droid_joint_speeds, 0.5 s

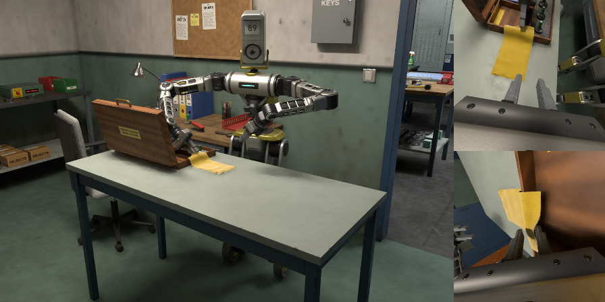R joints 75 61 -107 99 141 -40 0, 410 -160 51, 3 79 -62, -2 -62 -79, 24. L joints 83 59 -92 108 123 -57 -64, 396 115 159, -12 -70 -71, -99 16 0, 30. Torso joints 463. Base. Camera 2037 950 680, -83 -47 -30, -49 87 -1

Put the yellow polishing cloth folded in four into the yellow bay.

[-0.01, 0.00, 0.00, -0.01, 0.01, -0.01, -0.01, 0.95, 0.00, 0.00, 0.00, 0.00, 0.00, 0.00, 0.00, 0.72, 0.000, 0.000, 0.000, 0.000]
